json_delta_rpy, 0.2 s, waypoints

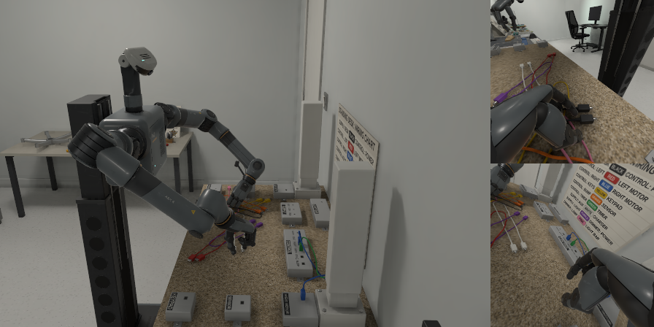R 448 -334 145, -2 6 -100, 86 52 2, 15, tips 17 25 124, 25 68 125, 6 43 75, -13 40 66. L 371 241 19, -50 18 -85, 19 98 9, 15, tips 17 -25 124, 25 -68 125, 6 -44 75, -13 -40 67. Base. Camera 497 -1399 808, -3 94 -34, 100 3 0

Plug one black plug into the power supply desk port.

{"right": {"position": {"x": -0.1, "y": 0.0, "z": 0.0}, "thumb": {"thumb_x": 0.1, "thumb_y": 0.0, "thumb_z": 0.0}, "index": {"index_x": 0.0, "index_y": 0.2, "index_z": 0.2}, "middle": {"middle_x": 0.0, "middle_y": 0.1, "middle_z": -0.7}, "ring": {"ring_x": -0.2, "ring_y": 0.2, "ring_z": -0.3}}, "left": {"position": {"x": -1.2, "y": -3.8, "z": -3.1}, "rotation": {"roll": 0.0, "pitch": -0.1, "yaw": 0.0}, "grip": 0.16, "thumb": {"thumb_x": -0.1, "thumb_y": 0.3, "thumb_z": 0.0}, "index": {"index_x": 0.3, "index_y": -0.2, "index_z": 0.0}, "middle": {"middle_x": 0.0, "middle_y": 0.0, "middle_z": 0.1}, "ring": {"ring_x": 0.0, "ring_y": 0.0, "ring_z": 0.1}}}
